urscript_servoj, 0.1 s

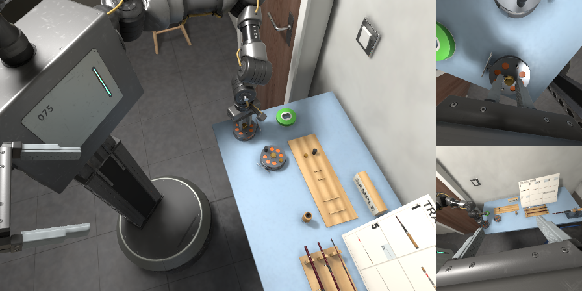R joints 131 54 -59 144 -69 21 -22, 366 -159 630, 54 61 -58, 75 -66 -1, 110. L joints 63 60 -99 118 -66 -26 -68, 348 374 51, 0 0 -100, -52 -85 0, 27. Torso joints 913. Base. Camera 643 -173 999, -31 39 -87, 87 49 -9
servoj([2.2910, 0.9512, -1.0306, 2.5060, -1.2000, 0.3696, -0.3896]) # right
rq_move(0) # right
servoj([1.0956, 1.0524, -1.7193, 2.0572, -1.1579, -0.4607, -1.1937]) # left
rq_move(192) # left
set_torso([0.913])
set_base([0.000, 0.000, 0.0000])

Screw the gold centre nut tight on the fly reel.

servoj([2.2901, 0.9516, -1.0309, 2.5059, -1.1999, 0.3691, -0.3904]) # right
servoj([1.0756, 1.0533, -1.6903, 2.0545, -1.1706, -0.4633, -0.6942]) # left
set_base([0.000, 0.000, -0.0001])
